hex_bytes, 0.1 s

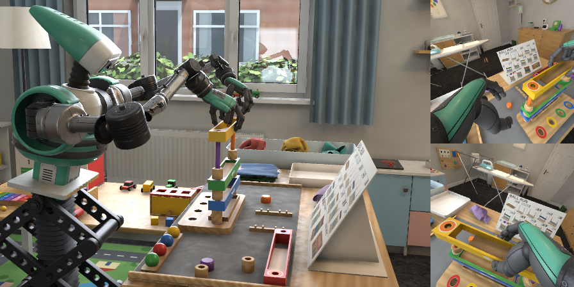R 39 245 1593, 8 93 37, 98 -1 -19, 44, tips 16 17 125, 24 75 125, 6 76 125, -10 43 56, -22 42 51. L 77 227 1848, -16 87 -46, -91 5 41, 45, tips 15 -16 124, 24 -77 125, 6 -77 125, -10 -40 66, -21 -39 60. Base. Camera 549, 0 19 98, 100 -1 0

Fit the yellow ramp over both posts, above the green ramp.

7F37FC813800800800B2280080080080080080080080080080080080080080080080080080080080080086D800800800800800800800800800800800800800800800800800800
